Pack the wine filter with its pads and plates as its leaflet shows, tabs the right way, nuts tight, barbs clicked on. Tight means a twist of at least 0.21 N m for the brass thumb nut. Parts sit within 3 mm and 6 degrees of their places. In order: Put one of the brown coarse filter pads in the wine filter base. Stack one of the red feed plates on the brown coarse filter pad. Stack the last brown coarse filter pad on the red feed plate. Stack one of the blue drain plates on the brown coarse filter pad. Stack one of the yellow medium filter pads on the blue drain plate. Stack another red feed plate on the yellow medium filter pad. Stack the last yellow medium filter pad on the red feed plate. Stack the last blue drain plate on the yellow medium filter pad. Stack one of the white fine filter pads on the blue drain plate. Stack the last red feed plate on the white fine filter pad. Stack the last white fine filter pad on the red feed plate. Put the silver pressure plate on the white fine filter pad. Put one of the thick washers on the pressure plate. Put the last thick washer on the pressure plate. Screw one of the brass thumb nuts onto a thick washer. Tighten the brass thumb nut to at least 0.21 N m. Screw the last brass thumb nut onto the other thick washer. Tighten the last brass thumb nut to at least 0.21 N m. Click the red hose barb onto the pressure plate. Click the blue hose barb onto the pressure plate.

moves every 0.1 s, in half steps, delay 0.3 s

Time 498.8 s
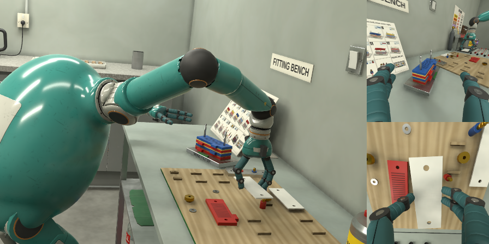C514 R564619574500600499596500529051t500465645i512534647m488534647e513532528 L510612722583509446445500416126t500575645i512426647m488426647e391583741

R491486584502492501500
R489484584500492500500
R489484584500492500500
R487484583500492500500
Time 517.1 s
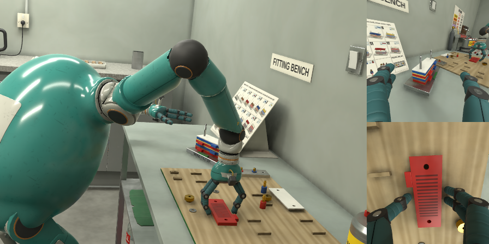C514 R543638564500600500401500483064t500459646i512540647m488540647e506527526 L510612722583509446445500416126t500575645i512426647m488426647e391583741

R500500500
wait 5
Rt500502500i500498500m500497500
R502500501t500505500i500495500m500495500
Rt500505500i500495500
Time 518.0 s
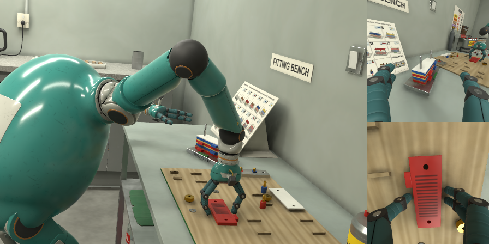C514 R543638563500600500401500483064t500459646i512540647m488540647e506527526 L510612722583509446445500416126t500575645i512426647m488426647e391583741

Rt500505500i500495500m500495500
Rt500505500i500495500m500495500
Rt500501500i500495500m500495500
Rt500502500i500498500m500498500
Rt500506499i500496499m500496499
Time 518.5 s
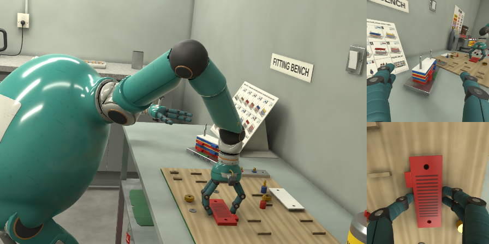C514 R543638564500600500401500483054t500464646i512535647m488535647e506527526 L510612722583509446445500416126t500575645i512426647m488426647e391583741

Rt500507499m500497499
Rt500507499i500496499m500496499
hold
hold
R498502499
hold
R500504500
hold
R501506498
hold
hold
R500506500
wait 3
R500504500
R500502500
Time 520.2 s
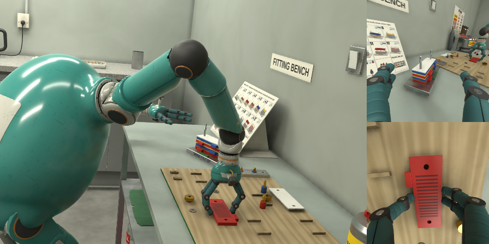C514 R543638564500600500401500483052t500465646i512534646m488534646e506527526 L510612722583509446445500416126t500575645i512426647m488426647e391583741

R500496500
R500492500
R500486500
R500482500
R500482500
R500482500
R500482500
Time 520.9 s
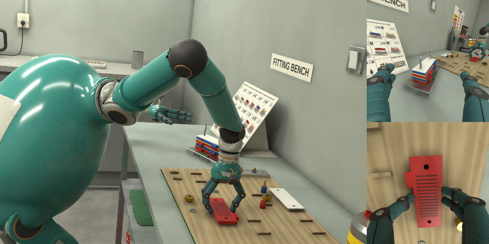C514 R543636564500600500401500483052t500465646i512534646m488534646e505526525 L510612722583509446445500416126t500575645i512426647m488426647e391583741

R499482502
R499480502
R500480500
R501482498
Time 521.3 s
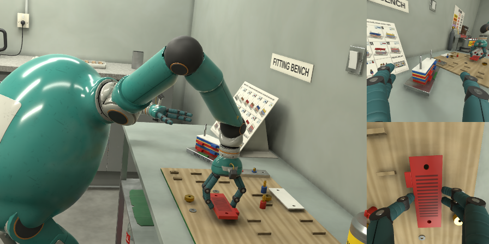C514 R543632563500600500401500483052t500465646i512534646m488534646e502525525 L510612722583509446445500416126t500575645i512426647m488426647e391583741

R501482498
R500484500
R500488500
hold
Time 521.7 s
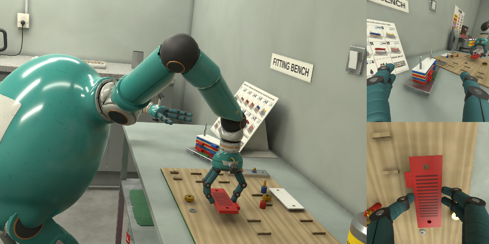C514 R543628564500600500401500483052t500465646i512534646m488534646e500524524 L510612722583509446445500416126t500575645i512426647m488426647e391583741

hold
hold
R500500504500502500500
R501498509500506500500
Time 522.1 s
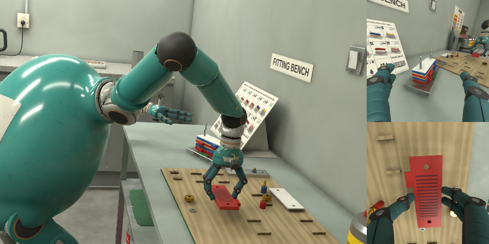C514 R543626563500600500401500483052t500465646i512534646m488534646e498523524 L510612722583509446445500416126t500575645i512426647m488426647e391583741

R501496513500508500500
R500496517500510500500
R500494523500514500500
R500492528500518500500
R500490534500520500500
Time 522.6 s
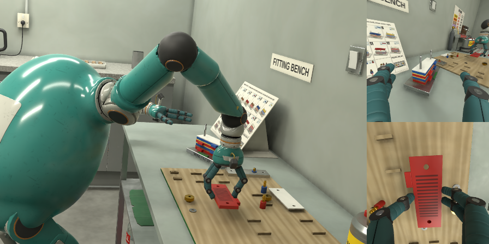C514 R543625565500600500401500487052t500465646i512534646m488534646e499523524 L510612722583509446445500416126t500575645i512426647m488426647e391583741

R501490541500522500500
R502488546500526500500
R501488548500530500500
R499488551500532500500
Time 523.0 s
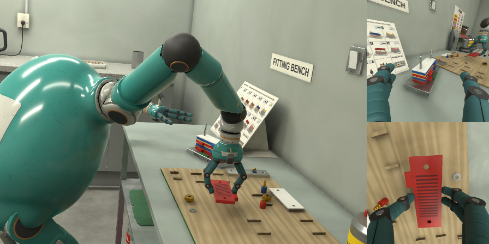C514 R543624571500600500400500499052t500465646i512534646m488534646e502523525 L510612722583509446445500416126t500575645i512426647m488426647e391583741

R502486556500532500500
R502486556502532501500
R502486555502532501500
R502484555500532500500
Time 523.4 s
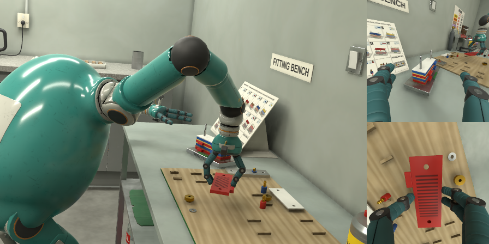C514 R543621581500600500402500521052t500465646i512534646m488534646e507525528 L510612722583509446445500416126t500575645i512426647m488426647e391583741

R502484555500532500500
R500486556500532500500
R498486555500532500500
R502484556500534500500
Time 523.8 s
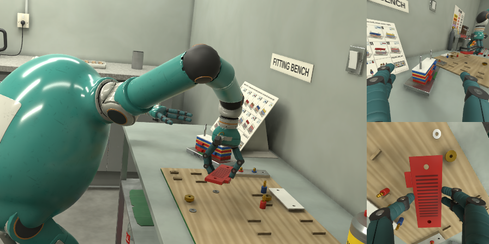C514 R544618594500600500410500543052t500465646i512534646m488534646e515530531 L510612722583509446445500416126t500575645i512426647m488426647e391583741

R504484555500534500500
R504486555500532500500
R503488553500532500500
R503488553500532500500
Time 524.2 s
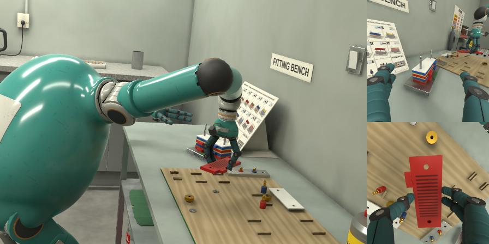C514 R544615606500600500423500564052t500465646i512534646m488534646e525539536 L510612722583509446445500416126t500575645i512426647m488426647e391583741

R502486555500532500500
R502488556500532500500
R502488556500532500500e531538557
R500488556500532500500
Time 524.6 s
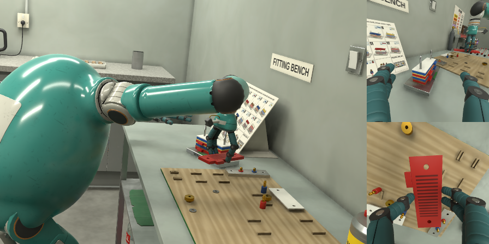C514 R545612617499600500441500581052t500465646i512534646m488534646e534551543 L510612722583509446445500416126t500575645i512426647m488426647e391583741

R499486553501532498500
R499486553501532498500
R501484554500532500500
R502486555500532500500
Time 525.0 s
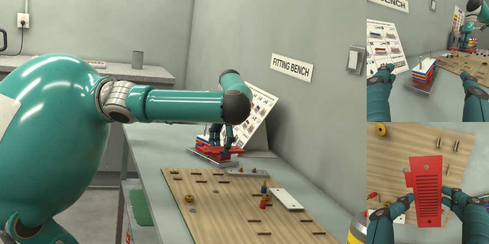C514 R545609629499600500462500592052t500465646i512534646m488534646e541560555 L510612722583509446445501416126t500575645i512426647m488426647e391583741

R502488555500532500500
R501486554500532500500e507498559
R499486553500532500500e505486553
R499486553501532498500
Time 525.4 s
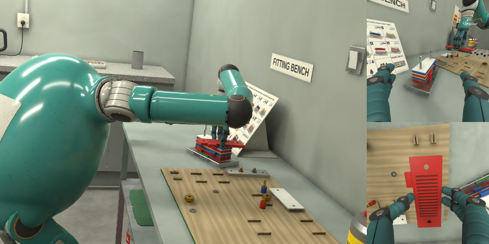C514 R545606641499600500485500599052t500465646i512534646m488534646e545565568 L510612722583509446445500416126t500575645i512426647m488426647e391583741

R499488553501532498500e500488556
R501492558500532500500e497482552
R502496561502532501500
R501500563500532500500
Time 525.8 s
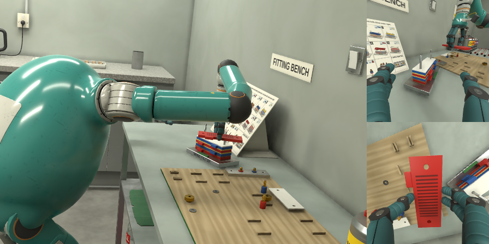C514 R545603652500600499510501600052t500465646i512534646m488534646e546564580 L510612722583509446445500416126t500575645i512426647m488426647e391584741

R501498563501532498500
R501498565501530498500
R503500565501532498500
R501498565500532500500
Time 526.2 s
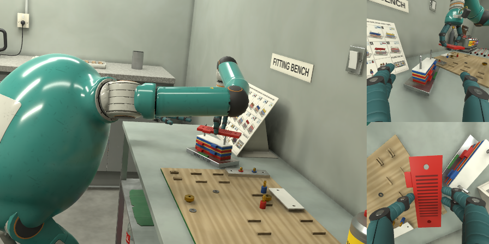C514 R545602666499600499534501594052t500465646i512534646m488534646e545562593 L510612722583509446445500416126t500575645i512426647m488426647e391583741

R501496563502530501500
R500496560503528499500
R502500556501526498500
R500500549500524500500
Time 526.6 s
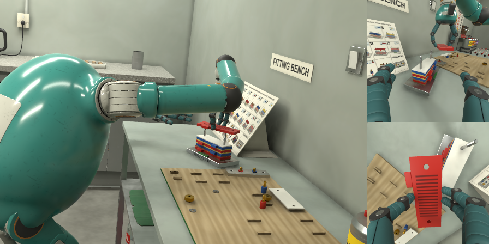C514 R546602680499600499555501584052t500465646i512534646m488534646e542562608 L510612722583509446445500416126t500575645i512426647m488426647e391583741

R502498544501522498500
R501500537501520498500
R500502532501518498500
R501506526500514500500
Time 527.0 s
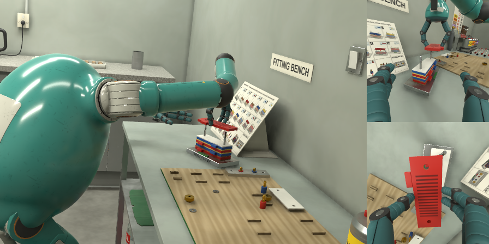C514 R546602692499600500570501571052t500465646i512534646m488534646e536561620 L510612722583509446445500416126t500575645i512426647m488426647e391583741

R501506520500508500500
R500510511
R500514504
R501514503
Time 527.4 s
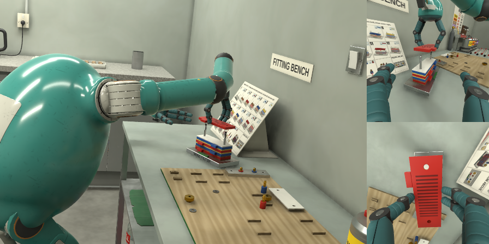C514 R546602699499600500579501561052t500465646i512534646m488534646e532561628 L510612722583509446445500416126t500575645i512426647m488426647e391583741

R501508503
R500504500
hold
hold
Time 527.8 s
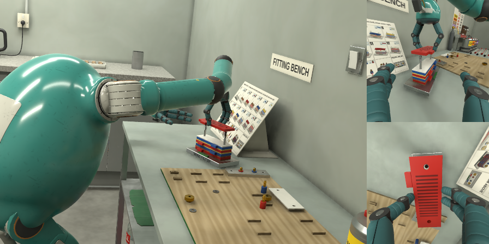C514 R546605700500600500580501560052t500465646i512534646m488534646e531562629 L510612722583509446445500416126t500575645i512426647m488426647e391583741

hold
hold
R500500500500502500500
R498502499
R499502497
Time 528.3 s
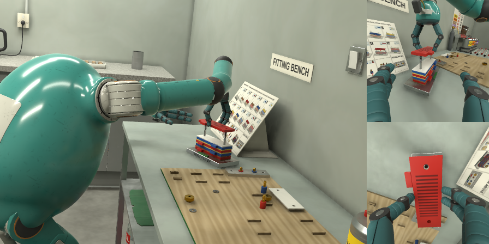C514 R546605701500600500580500560052t500465646i512534646m488534646e531562629 L510612722583509446445500416126t500575645i512426647m488426647e391583741

R501504498
R500504500
R500504500
R500504500
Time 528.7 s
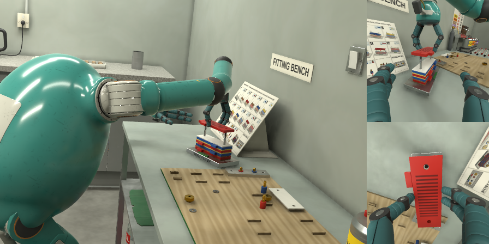C514 R546606700500600500581500559052t500465646i512534646m488534646e531562629 L510612722583509446445500416126t500575645i512426647m488426647e391583741

R500506500
R500506500
R500504500
R500504500
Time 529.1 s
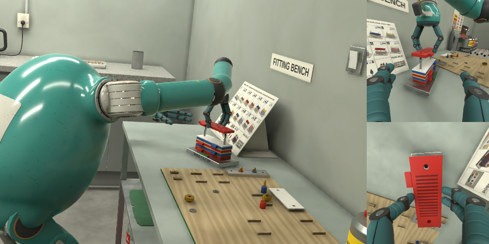C514 R546607700500600500581500559052t500465646i512534646m488534646e531563629 L510612722583509446445500416126t500575645i512426647m488426647e391583741

R500508500
R500510500
R500508500
R500508500
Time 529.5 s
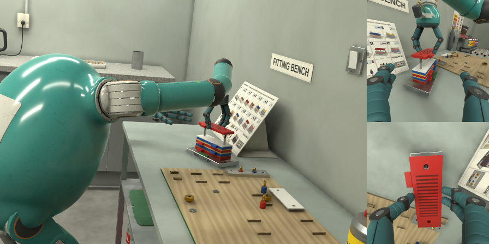C514 R546608700500600500581500559052t500465646i512534646m488534646e531564629 L510612722583509446445500416126t500575645i512426647m488426647e391583741

R500508500
R500506500
R500506500
R498506499
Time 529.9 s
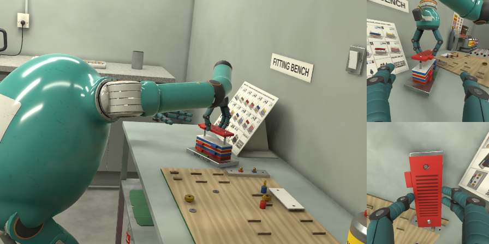C514 R546610700500600500581500559052t500465646i512534646m488534646e531565628 L510612722583509446445500416126t500575645i512426647m488426647e391583741

hold
R500500500
hold
hold
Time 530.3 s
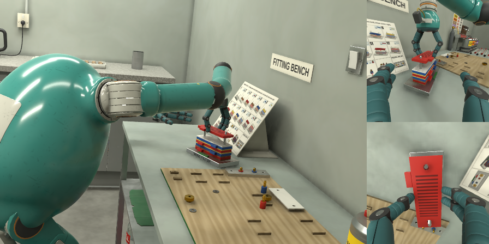C514 R546612700500600500581500559052t500465646i512534646m488534646e532566628 L510612722583509446445500416126t500575645i512426647m488426647e391583741

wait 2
R501500503
R501502503
R501504503
R500506500500498500500e501496498
R500506500
R500506500
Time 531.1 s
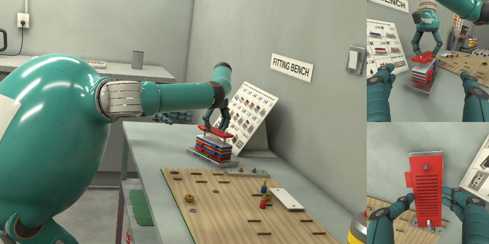C514 R546612701500600500581500559052t500465646i512534646m488534646e531566629 L510612722583509446445500416126t500575645i512426647m488426647e391583741

R500508500
R500508500
R500508500
R500508500
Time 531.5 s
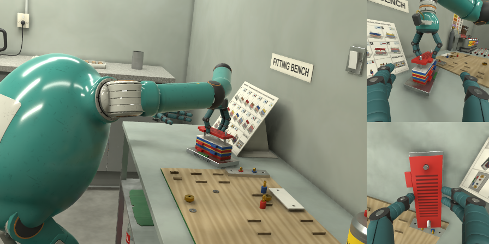C514 R546613701500600500580500560052t500465646i512534646m488534646e531565628 L510612722583509446445500416126t500575645i512426647m488426647e391583741

R500508500
R500510500
R500510500
R500510500
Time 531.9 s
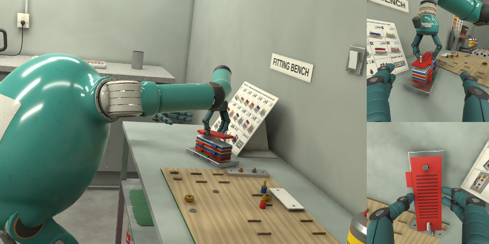C514 R546615701500600500580500560052t500465646i512534646m488534646e531566628 L510612722583509446445500416126t500575645i512426647m488426647e391583741

R501510498
R500510500
R500510500
R500510500
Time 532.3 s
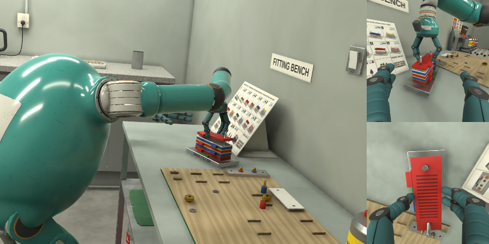C514 R546617701500600500580500560052t500465646i512534646m488534646e532568628 L510612722583509446445500416126t500575645i512426647m488426647e391583741

R500506500
R499504502
hold
R500504500
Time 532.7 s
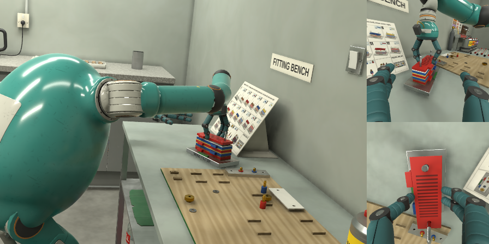C514 R546619701500600500580500560052t500465646i512534646m488534646e532569628 L510612722583509446445500416126t500575645i512426647m488426647e391583741

hold
hold
hold
Rt500503499i500498500m500498500
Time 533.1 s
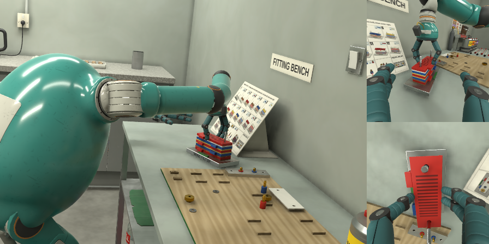C514 R546620701500600500580500560052t500465646i512534646m488534646e532569628 L510612722583509446445500416126t500575645i512426647m488426647e391583741

Rt500499500i500499500m500499500
Rt500499500i500502500m500502500
Rt500498500i500503500m500503500
R500502500t500497500i500504500m500504500
Rt500496500i500504500m500504500
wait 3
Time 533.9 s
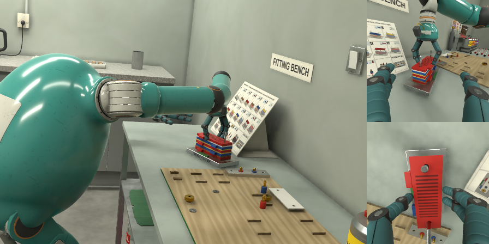C514 R546620701500600500580500560059t500462646i512538646m488537646e532569628 L510612722583509446445500416126t500575645i512426647m488426647e391583741

hold
R500492500
R500482500t500499500i500501500m500501500
R502468501
R502458501t500498500i500502500m500502500
R501448498t500498500m500502500
R502446494t500498500i500502500m500502500
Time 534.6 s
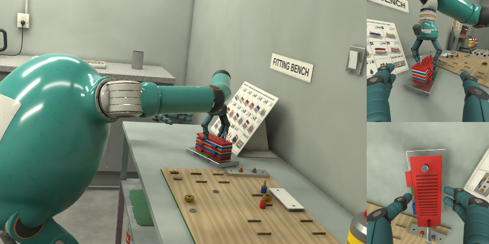C514 R546619701500600500580500560063t500459646i512540646m488539646e532569628 L510612722583509446445500416126t500575645i512426647m488426647e391583741

R508456484500502500500
R515470472500504500500
R524484454500506500500
R531496441500508500500e533496442
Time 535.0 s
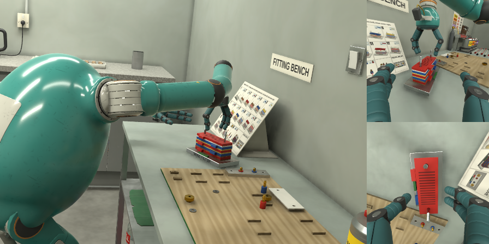C514 R546608700500600500580500560067t500457646i512541646m488541646e531563628 L510612722583509446445500416126t500575645i512426647m488426647e391583741

R536504430500510500500
R537506422499510502500
R542506420499510502500
R546504421500510500500
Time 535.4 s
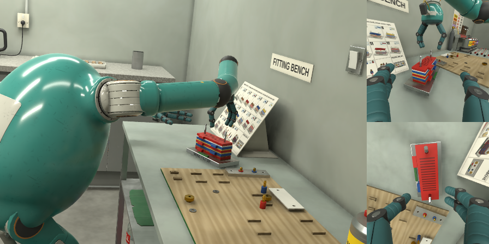C514 R551604691500600500583500556068t500457646i512542646m488542646e537562620 L510612722583509446445500416126t500575645i512426647m488426647e391583741

R547508422500510500500
R547510422500512500500
R548516420498512499500e512498430
R546520421497512501500t500501500i500499500m500499500
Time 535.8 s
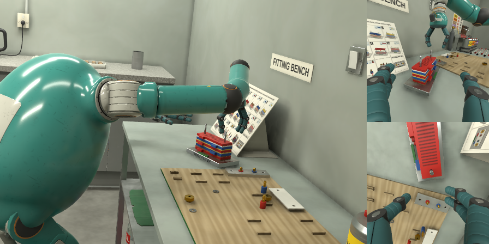C514 R560605674500600500587500550068t500457646i512542646m488542646e543563603 L510612722583509446445500416126t500575645i512426647m488426647e391583741

R544520419499512502500
R542516420500512500500
R540520419500512500500
R538520423500512500500
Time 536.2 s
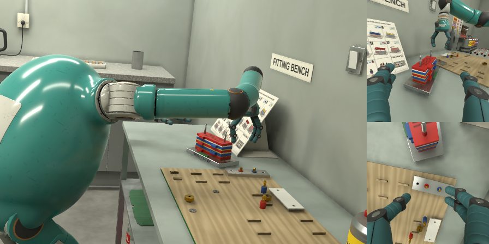C514 R570609657500600500591500542068t500457646i512542646m488542646e546564588 L510612722583509446445500416126t500575645i512426647m488426647e391584741

R542518420500512500500t500501500
R542518420500512500500
R544520420500512500500t500504500i500497500m500497500e491488451
R543520422500512500500t500501500i500499500m500499500
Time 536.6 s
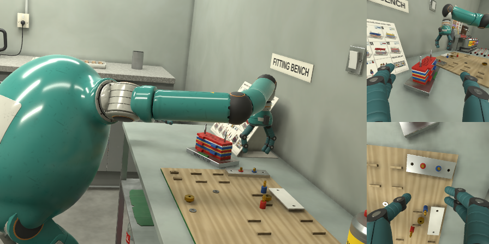C514 R579613640500600500594500534067t500457646i512541646m488541646e546564574 L510612722583509446445500416126t500575645i512426647m488426647e391583741

R543520422500512500500t500504500i500497500m500497500
R543524422498510499500t500499500i500500501m500500501
R539532432498508499500t500499500i500500501m500500501
R533540442i500501500m500501500
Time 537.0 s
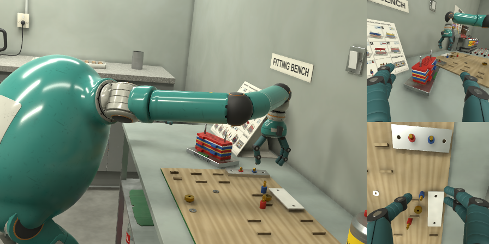C514 R587616625500600500596500526063t500460646i512540646m488540646e544562563 L510612722583509446445500416126t500575645i512426647m488426647e391583741

R524540454
R517534466
R511524476
R506516483
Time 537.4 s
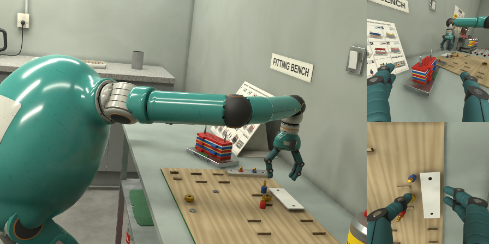C514 R597624608500600500598500520063t500460646i512540647m488540647e542563557 L510612722583509446445500416126t500575645i512426647m488426647e391583741

R503508493
hold
hold
hold
